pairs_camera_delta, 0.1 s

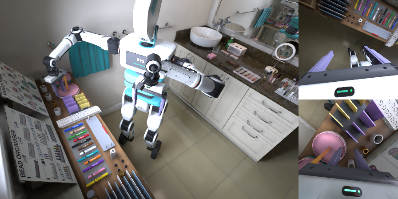R -657 -51 1245, -9 73 68, -32 62 -71, 51. L -10 43 844, -10 72 68, -91 -34 22, 128. Base. Camera 961, 10 -72 -68

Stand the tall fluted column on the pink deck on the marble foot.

R: position x=+37 y=+12 z=-48 rotation rx=-0.6 ry=+1.5 rz=-1.0 | L: position x=+0 y=+0 z=+0 | base forward=+0 left=+0 turn_left=+0.0
